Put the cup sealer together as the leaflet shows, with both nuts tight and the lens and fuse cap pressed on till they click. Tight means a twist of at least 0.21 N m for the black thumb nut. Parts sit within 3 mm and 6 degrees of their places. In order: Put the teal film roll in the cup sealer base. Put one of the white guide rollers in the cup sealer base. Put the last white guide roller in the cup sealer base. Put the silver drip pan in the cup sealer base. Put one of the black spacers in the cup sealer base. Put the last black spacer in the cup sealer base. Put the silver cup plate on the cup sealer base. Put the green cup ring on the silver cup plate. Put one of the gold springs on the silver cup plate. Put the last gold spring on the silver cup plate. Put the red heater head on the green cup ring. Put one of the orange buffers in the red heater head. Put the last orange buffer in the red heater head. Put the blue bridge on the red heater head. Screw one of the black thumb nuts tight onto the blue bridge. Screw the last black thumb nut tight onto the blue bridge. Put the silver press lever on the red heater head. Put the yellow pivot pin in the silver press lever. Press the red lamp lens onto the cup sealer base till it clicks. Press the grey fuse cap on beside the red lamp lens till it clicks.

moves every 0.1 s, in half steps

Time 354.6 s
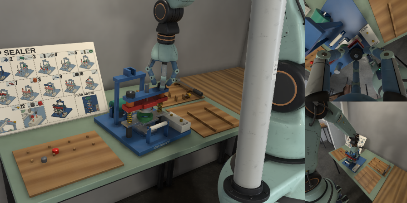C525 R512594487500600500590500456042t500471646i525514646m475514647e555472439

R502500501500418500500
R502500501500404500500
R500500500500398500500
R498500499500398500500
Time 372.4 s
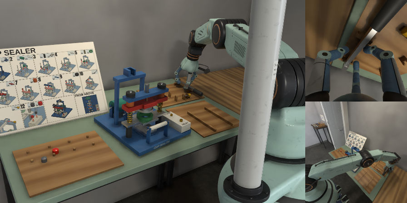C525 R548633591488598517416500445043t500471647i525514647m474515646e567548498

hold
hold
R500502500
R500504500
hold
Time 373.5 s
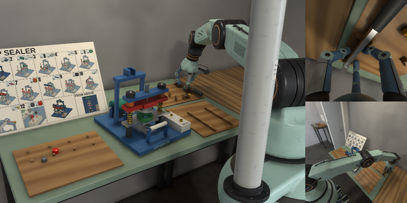C525 R548634591488598517416500445033t500477647i521512647m477513647e567548498

Rt500506500i495497500m505497500
Rt500506500i495497500m505497500
Rt500506500i495497500m505497500
Rt500501500i495497500m505497500
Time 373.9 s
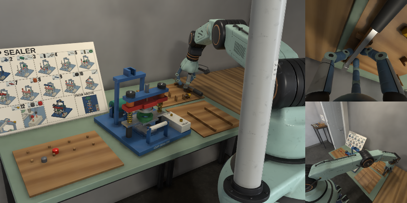C525 R548634591488598517416500445021t500483647i516509647m483510647e567548498

Rt500500499i499499499m505497499
Rm506497499
Rm506496499
hold
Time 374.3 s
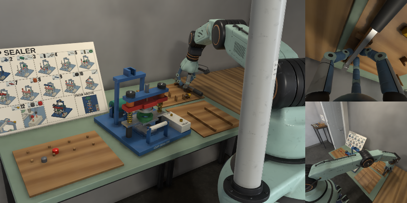C525 R548634591488598517416500445017t500482647i514508646m488508647e567548498

Rm505496500
Rm505496499
Rt500505498i496498498m506496496
R500498500t500512495i488493494m512492491
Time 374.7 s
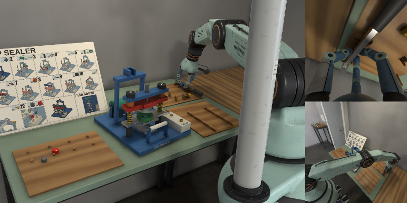C525 R548634591488598517416500445014t500482647i514508646m491507647e567548498

R500494500t500518491i481489488m518488485
R501488498t500518490m516487487
R501480498t500518490i488490492m514486489
R501476498t500518491i486491491m512486491
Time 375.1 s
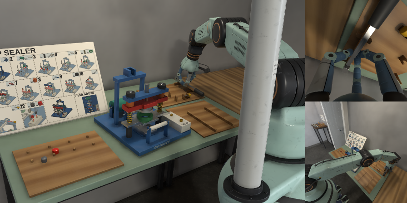C525 R548632591488598517416500445006t500484646i508506643m496506644e567546498

R500474496i486490491
R502476496i486490490m511486490
R501476498
R501482498
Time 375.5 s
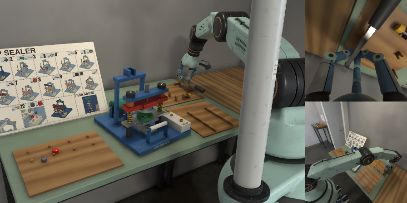C525 R549627590488598517416500445006t500483646i507506644m496506645e567541497

R500486500m511485490
R501492498
Ri487489489m510485490
hold
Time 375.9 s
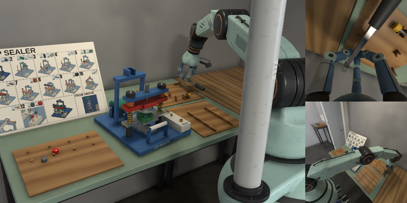C525 R549625590488598517416500445006t500483647i507505643m496506645e567539497

Rm509484491
hold
R499494497
R501484494
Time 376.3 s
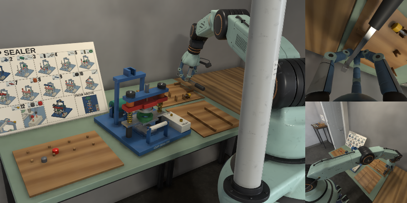C525 R549625590488598517416500445006t500483647i507505643m495505645e567539497

R502470487500498500500i487488489m508484491
R503460481499498497500
R503452475
R502450474m507484492
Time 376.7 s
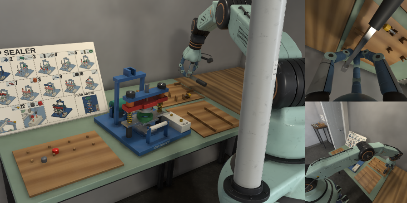C525 R549617586489598517417501444006t500483647i507505643m495505645e567528494

R499448470500498500500
R494448462
R492450454499498497500i487491490m517488487
R487454449
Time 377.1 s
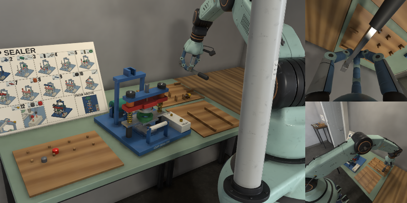C525 R549608580489598518417501444006t500483647i507505643m495505645e566513487

R482458442
R479460438498498499500
R477460438499498497500
R477460438
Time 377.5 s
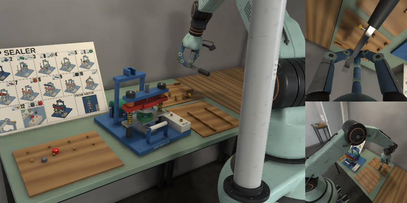C525 R544598566490598518418502443006t500483647i507505643m496506645e564498478

R476458435498498499500
R478460436498498499500
R479462438t500517491m515486487
R480462437499498497500
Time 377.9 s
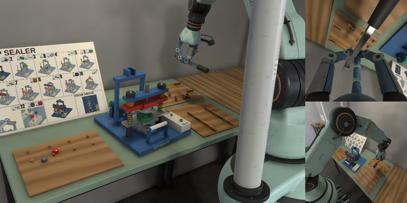C525 R539589552491598518419503442006t500483647i507505643m496506645e563487466

R478462436
R477460438498498499500
R475462438498498499500
R474466440
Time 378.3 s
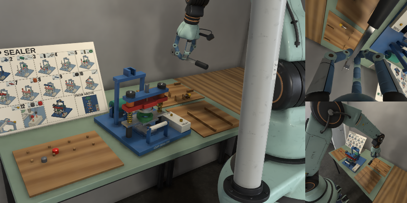C525 R534581538492598518420504441006t500483647i507505643m496506644e563478454

R470470438499498497500m515488488
R469472436
R466474437498498499500
R467478439
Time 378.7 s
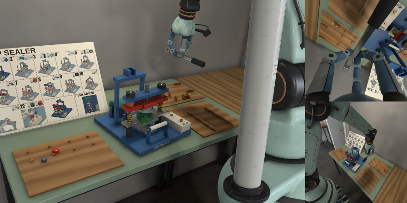C525 R528575524493598518420505440006t500483647i507505643m496506644e563472443

R466484443498498499500
R463488444
R460490445
R459492447498498499500
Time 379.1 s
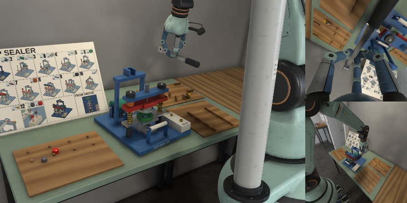C525 R520573512493598517421505439006t500483647i507505643m496506644e563469436

R458496446
R455498447
R455498447
R458498450499500497500
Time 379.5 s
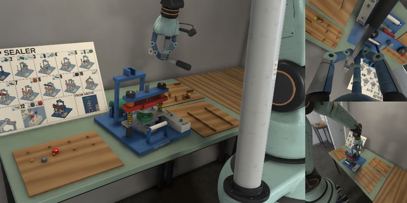C525 R510572500494598517421505439006t500483647i507505643m496506644e562468431

R458498450499498497500
R458498450
R458500450
R456504449
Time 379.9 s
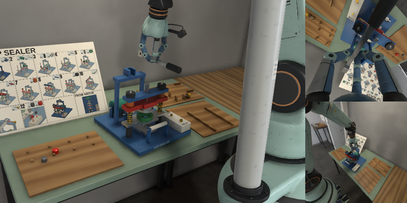C525 R501572489495598517422506438006t500483647i507505643m496506644e561467429

R461510456500498500500
R469520467
R479526479
R490524488
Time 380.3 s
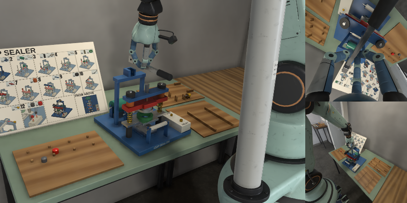C525 R494576482495598517422507437006t500483647i507506643m496506644e557468428

R497518496
R499512497
R501508498
hold
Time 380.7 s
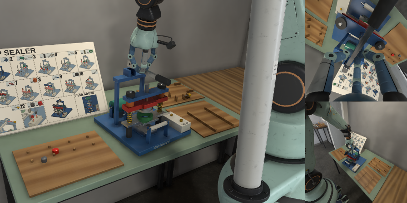C525 R494580481495598517422507437006t500483647i507506643m496506644e556469429

hold
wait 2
R498500499
R497502501498502499500
hold
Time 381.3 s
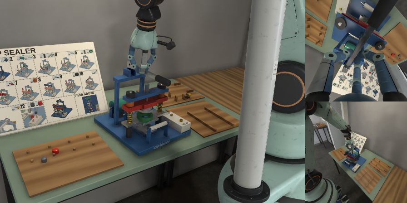C525 R493580481495598517422506437006t500483647i507506643m496506644e555469430

R500502500499502497500
R498502499
R498502499501502498500
R500502500500502500500
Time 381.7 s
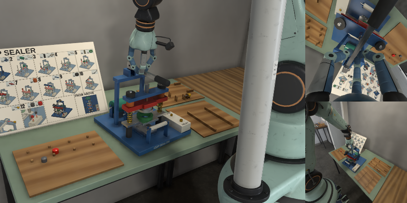C525 R493581481496599516421507439006t500483647i507506643m496506644e554470430

R500502500498502499500
hold
hold
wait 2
R500500500
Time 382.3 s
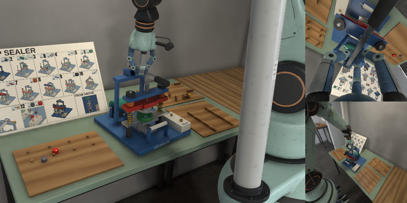C525 R493581481497599516421507439006t500483647i507506643m496506644e554470431

R500502500
R501502498
R501502498
R500504500
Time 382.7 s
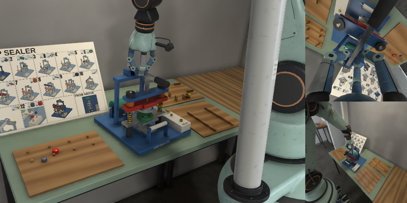C525 R493582481497599516421507439006t500483647i507506643m496506644e554470431

R500506500
R500506500
R500508500
R500508500
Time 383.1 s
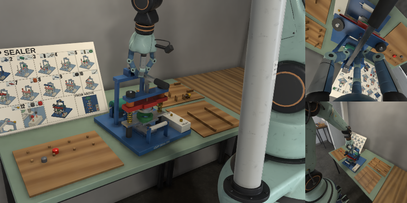C525 R493584481497599516421507439006t500483647i507506643m496506644e553470431

R500508500
R502508501
R502508501
R500506500
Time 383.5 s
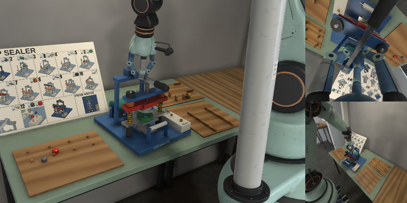C525 R493586481497599516421507439006t500483647i507506643m496506644e552471432

R500504500
R500504500
hold
hold
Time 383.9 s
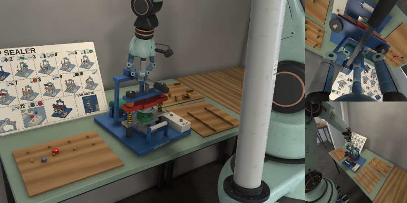C525 R493587481497599516421507439006t500483647i507506643m496506644e552471432

hold
hold
R500500500
hold
R500500500
R497500501
R497502501
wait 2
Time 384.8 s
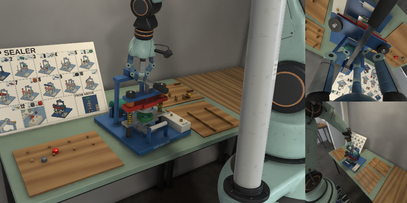C525 R493587481497599516421507439006t500483647i507506643m496506644e551472433

hold
R500500500
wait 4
Rt500514494i491493494m511490492
Rt500511495i494495496m507492494
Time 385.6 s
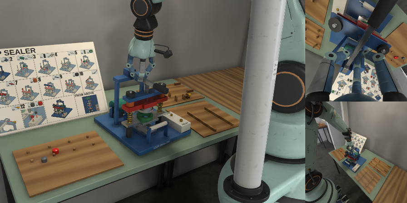C525 R493587481497599516421507439006t500483647i507506643m496506644e551472433

Rt500509496i496497498m505493496
Rt500508496i498498498m503494497
Rt500506497i499498499m502495498
Ri500498499m501495498
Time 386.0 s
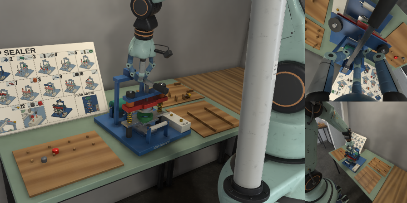C525 R493587481497599516421507439008t500483647i508506644m496506645e551472433

Rt500505498i500499500m501496499
Rt500504498i500499500m500497499
Rt500501500m500499500
R500502500t500499500i501500500m499500500
Rt500497500i502501500m497501500
Rt500495500i504503500m495502500
Rt500486499i514508501m480509500
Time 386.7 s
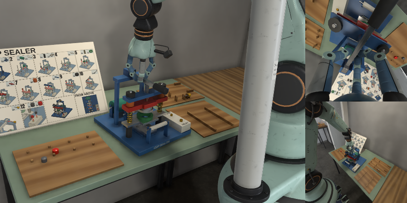C525 R493588481497599516421507439013t500479647i511507644m493508645e551472433

Rt500491499i514507502m479509501
Rt500495499m485506501
Rm494502501
Ri502501501
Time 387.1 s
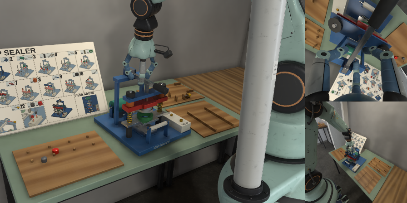C525 R493588481497599516421507439042t500470646i524514646m475515646e551472433

Rm500499501
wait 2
R501496498
R501490498
R501486498
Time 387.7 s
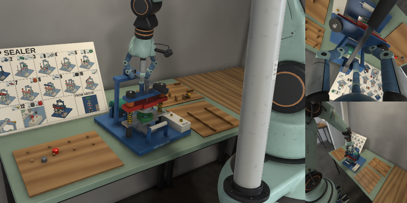C525 R493586481497599516421507439042t500470646i525515647m475514647e551471432

R501482498
R499478497
R500476496
R500476496
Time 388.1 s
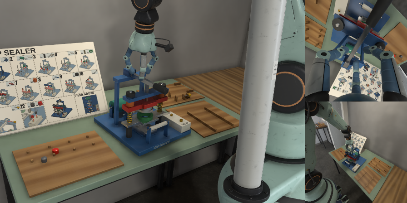C525 R493582480497599516421507439042t500470646i525515647m475514647e554470431

R499478497
R500486500
hold
hold
hold
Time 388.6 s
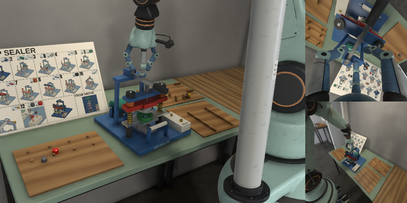C525 R493579480497599516421507439042t500470646i525515647m475514647e555469430

R513494511t500504501i497498500m503498500
R527490522497502501500
R542488536496502503500t500502500i500499500m501500500
R550488547494500504500t500503498i495497498m506497498
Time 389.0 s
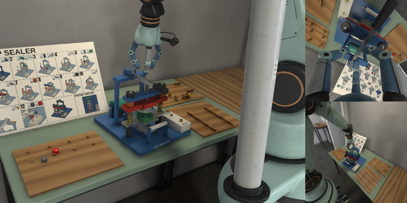C525 R498578485496599514420505440036t500474647i523513647m477513647e558468430

R557496557494500504500t500501500i499499500m501499500
R556508563494502504500
R550520567495502502500t500500501
R545528567495502502500
